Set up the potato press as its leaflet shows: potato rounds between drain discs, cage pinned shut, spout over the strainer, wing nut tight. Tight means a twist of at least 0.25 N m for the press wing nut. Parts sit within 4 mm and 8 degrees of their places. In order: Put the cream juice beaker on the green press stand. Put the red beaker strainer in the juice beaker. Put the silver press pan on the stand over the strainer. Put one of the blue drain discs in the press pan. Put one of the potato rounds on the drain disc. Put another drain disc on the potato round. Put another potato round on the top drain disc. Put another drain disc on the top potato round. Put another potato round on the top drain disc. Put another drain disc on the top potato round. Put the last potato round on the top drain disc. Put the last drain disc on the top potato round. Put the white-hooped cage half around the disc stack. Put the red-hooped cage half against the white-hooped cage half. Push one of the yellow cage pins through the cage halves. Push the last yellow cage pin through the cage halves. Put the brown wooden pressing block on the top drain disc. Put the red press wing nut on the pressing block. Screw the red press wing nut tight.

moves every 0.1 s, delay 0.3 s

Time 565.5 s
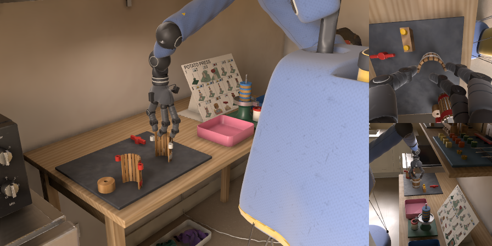C522 R475629557500600500565500424049t500456677i515545678m485508678e558491607

Rt500476500i500525500m500548501
Rt500473500i500527500m500542502
Rt500476501i500526500m500535500
Rt500485499i500515499m500525498
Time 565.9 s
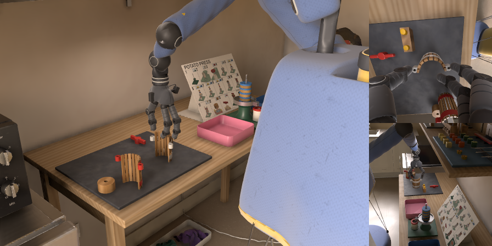C522 R475629556500600500565500424084t500441677i515561678m485534678e558491607

Rt500495499i500504499m500515498
Rt500503499i500496500
Ri500495500
Ri500494500
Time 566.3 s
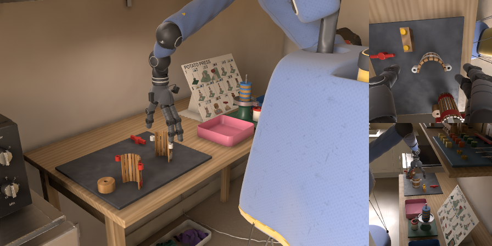C522 R475629556500600500565500424146t500414677i515588678m485576679e558491607

Rt500501500i500496500
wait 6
R501500498500498500500
R501501498500496500500
R501501498500493500500
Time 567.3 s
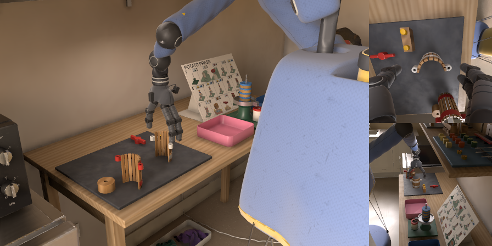C522 R475629557500600500565500424140t500418677i515581678m485580678e558491607

R501502498500491500500
R501502498500488500500
R500504498500488500500
R500508498501491500500
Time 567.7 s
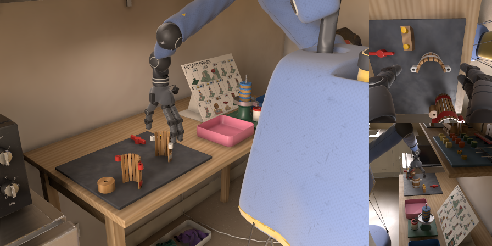C522 R475630556500600499570499429140t500418677i515581678m485580678e558492607

R500512498501494500500
R501514498e493507502
R502513498e495507503
R501510497e496507503
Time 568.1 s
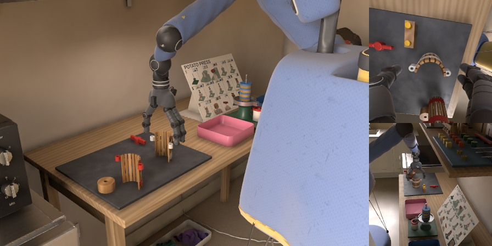C522 R475633556500600500580500440140t500418677i515581678m485580678e557492607

R500506497e496506503
Re498503502
R500500498
hold
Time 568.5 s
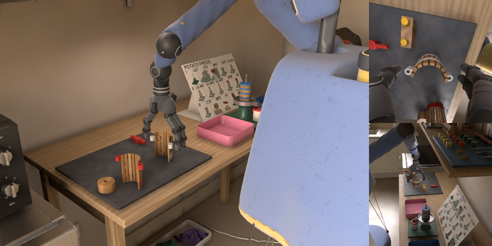C522 R475638556500600500581500441140t500418677i515581678m485580678e555494607

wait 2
R499499500
R498499501
R498499501
hold
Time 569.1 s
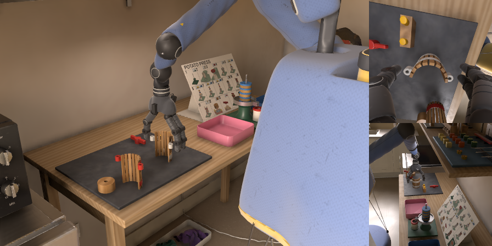C522 R475638555500600500581500441140t500418677i515581678m485580678e554495607

hold
hold
Rt500504500i500495500m500495500
hold
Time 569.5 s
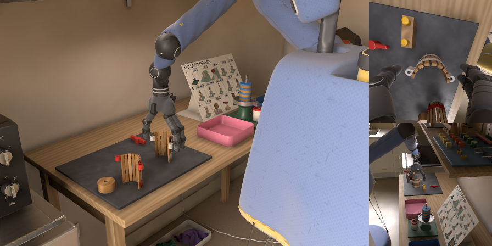C522 R475638556500600500581500441140t500418677i515581678m485580678e554495607

hold
Rt500502500i500496500m500496500
Rt500502500i500496500m500496500
Rt500503500i500496500m500496500
Rt500503500i500496500m500495500
Rt500504500i500496500m500495500
Ri500495500m500495500
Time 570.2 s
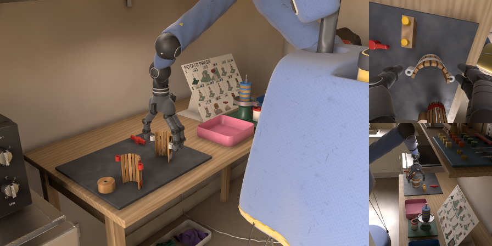C522 R475638556500600500581500441128t500423677i515574678m485573678e554495607

Rt500503500i500495500m500495500
Rt500503500i500495500m500495500
Rt500504500i500495500m500495500
Rt500499500i500495500m500501500
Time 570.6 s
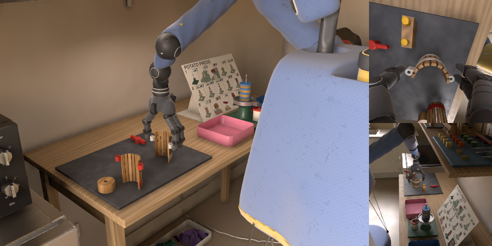C522 R475638556500600500581500441119t500427677i515569678m485568678e554495607

Ri500495500m500501500
Ri500495500
Ri500495500
Ri500495500
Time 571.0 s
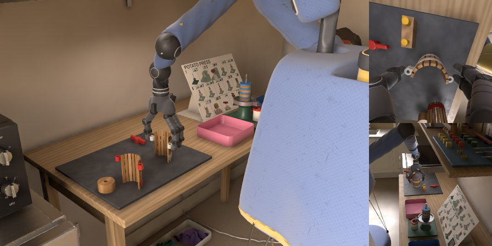C522 R475638556500600500581500441113t500429677i515563678m485566678e554495607

Ri500495500
Ri500495500
Ri500495500
Ri500495500
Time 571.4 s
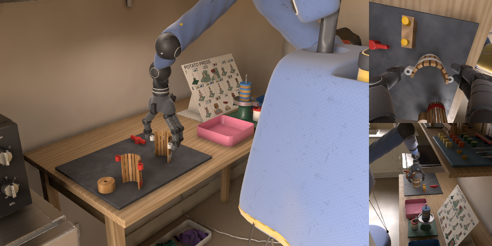C522 R475638556500600500581500441113t500427677i515557678m485567678e554495607

Ri500495500
Ri500495500
Ri500495500
Ri500495500
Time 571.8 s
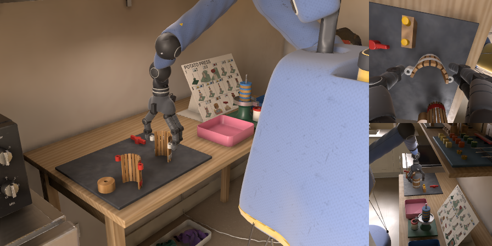C522 R475638556500600500581500441110t500427677i515552678m485567678e554495607

Ri500495500
Ri500495500
Ri500495500
Ri500495500
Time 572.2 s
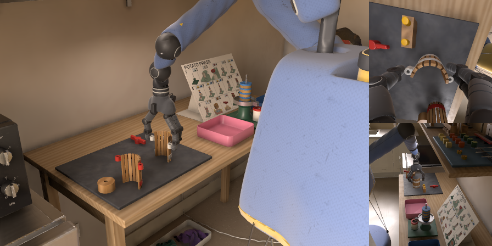C522 R475638556500600500581500441107t500427677i515546678m485567678e554495607

Ri500495500
Ri500495500
Ri500499500
Rt500516500i500495499m500494501
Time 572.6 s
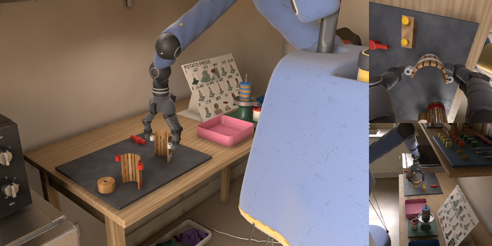C522 R475638556500600500581500441104t500427677i515541678m485567678e554495607

R500498498t500525500i500490498m500487501
R500496498t500529499i500484496m500483500
R500494499t500523498i500484496m500484499
R500493499t500519497i500484497m500483498
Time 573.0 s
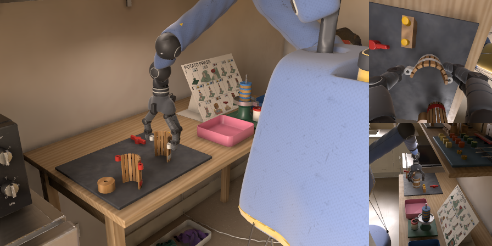C522 R475638556500600500581500441101t500429677i515539678m485566678e554495607

R499493499t500517497i500484498m500482498
R499492499t500515497i500485499m500484498
R500493499t500513497i500486498m500486498
R500495498t500511498i500487499m500488499
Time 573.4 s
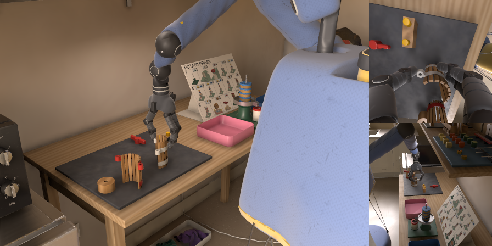C522 R475637556500600500581500441052t500460675i515521674m485547678e555494607

R500497498t500495504i500507505m500501502
Rt500496505i500506506m500500503
Rt500497504i500504504m500499502
hold
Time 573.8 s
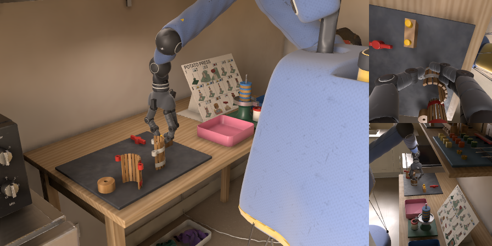C522 R475634556500600500581500441018t500477672i515504673m485529676e556493607

Rt500505500i500496500m500495500
Rt500505500m500495500
Rt500505500m500495500
Rt500505500m500495500
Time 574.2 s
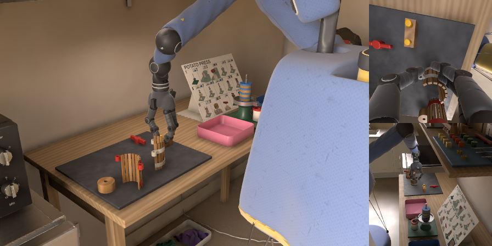C522 R475634556500600500581500441023t500474677i515509678m485529678e556493607

Rt500505500m500495500
Rt500505500m500495500
Rt500505500m500495500
Rt500505500m500495500
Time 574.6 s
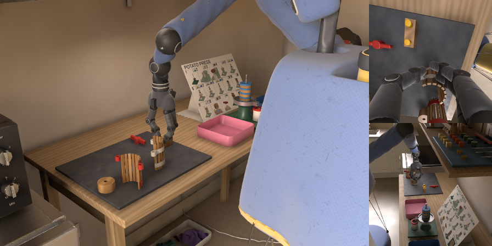C522 R475634556500600500581500441013t500480676i515507678m485523678e556493607

Rt500505500m500495500
R500498499t500495500i500512500m500501500
R500493499t500485500i500520500m500510500
R501486500t500476500i500527500m500519500
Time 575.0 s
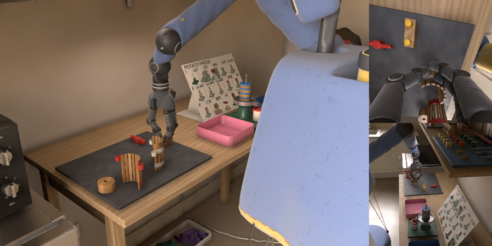C522 R475634556500600500581500441004t500486676i515506678m485518678e556493607

R502479501500501500500t500473500i500527500m500525500e511489498
R502477500500503500500t500472500i500529500m500528500e512488497
R498483495500508500500t500473500i500529500m500528500e504494497
R494493489500514500500t500473500i500529500m500528500e494503498
